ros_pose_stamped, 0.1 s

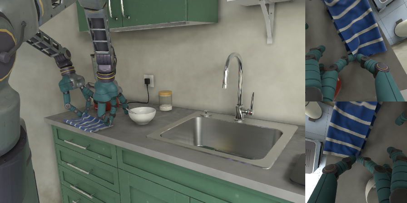R 736 316 945, 16 22 -96, 94 25 21, 0, tips 0 -14 232, 37 125 232, 0 12 236, -37 124 232. L 758 580 945, 8 -25 -96, -82 53 -21, 0, tips 0 14 232, 37 -124 232, 0 -13 236, -37 -142 225. Camera -82 -665 1332, 75 62 -23, 63 -78 -4
right_pose: {position: {x: 0.7358, y: 0.3160, z: 0.9453}, orientation: {x: -0.597, y: -0.790, z: -0.137, w: 0.003}}
right_gripper: {position: 0.0000}
right_thumb: {thumb_x: 0.0000, thumb_y: -0.0142, thumb_z: 0.2324}
right_index: {index_x: 0.0368, index_y: 0.1246, index_z: 0.2321}
right_middle: {middle_x: 0.0000, middle_y: 0.0116, middle_z: 0.2356}
right_ring: {ring_x: -0.0368, ring_y: 0.1241, ring_z: 0.2319}
left_pose: {position: {x: 0.7576, y: 0.5803, z: 0.9451}, orientation: {x: 0.465, y: -0.875, z: 0.131, w: 0.023}}
left_gripper: {position: 0.0000}
left_thumb: {thumb_x: 0.0000, thumb_y: 0.0135, thumb_z: 0.2324}
left_index: {index_x: 0.0368, index_y: -0.1239, index_z: 0.2317}
left_middle: {middle_x: 0.0000, middle_y: -0.0129, middle_z: 0.2357}
left_ring: {ring_x: -0.0368, ring_y: -0.1418, ring_z: 0.2245}

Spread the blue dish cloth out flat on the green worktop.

right_pose: {position: {x: 0.7359, y: 0.3160, z: 0.9452}, orientation: {x: -0.597, y: -0.790, z: -0.137, w: 0.002}}
right_thumb: {thumb_x: 0.0000, thumb_y: 0.0068, thumb_z: 0.2215}
right_index: {index_x: 0.0369, index_y: 0.1276, index_z: 0.2301}
right_middle: {middle_x: 0.0000, middle_y: -0.0214, middle_z: 0.2176}
right_ring: {ring_x: -0.0369, ring_y: 0.1281, ring_z: 0.2309}
left_pose: {position: {x: 0.7577, y: 0.5803, z: 0.9450}, orientation: {x: 0.465, y: -0.875, z: 0.131, w: 0.023}}
left_thumb: {thumb_x: 0.0000, thumb_y: -0.0075, thumb_z: 0.2224}
left_index: {index_x: 0.0369, index_y: -0.1279, index_z: 0.2307}
left_middle: {middle_x: 0.0000, middle_y: 0.0211, middle_z: 0.2187}
left_ring: {ring_x: -0.0369, ring_y: -0.1438, ring_z: 0.2225}
